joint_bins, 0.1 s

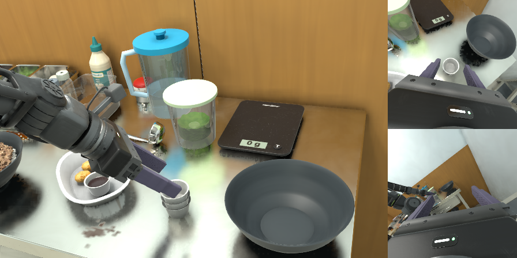R joints -77 -33 -93 135 39 59 77, 373 -92 202, 14 99 -7, 92 -15 -36, 110. L joints 61 -35 -37 141 31 28 97, 102 569 97, 44 45 -78, 71 -71 -1, 69. Torso joints 530. Camera 414 76 564, -37 76 -54, 92 37 -11

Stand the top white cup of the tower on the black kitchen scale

128 128 128 128 128 128 128 255 117 133 119 128 134 122 121 154 128
